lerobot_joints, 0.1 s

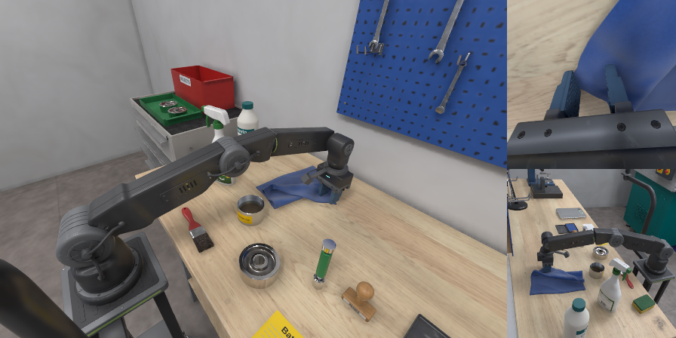R joints 8 70 31 0 78 -2, 618 -134 15, 1 0 -100, 9 100 0, 34. Camera 74 -430 505, 51 65 -56, 79 -61 0
{"j1.pos": 7.8, "j2.pos": 69.9, "j3.pos": 31.4, "j4.pos": -0.1, "j5.pos": 78.4, "j6.pos": -2.4, "grip.pos": 37}

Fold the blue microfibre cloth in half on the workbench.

{"j1.pos": 7.3, "j2.pos": 69.9, "j3.pos": 32.5, "j4.pos": 0.0, "j5.pos": 77.5, "j6.pos": -1.9, "grip.pos": 27}
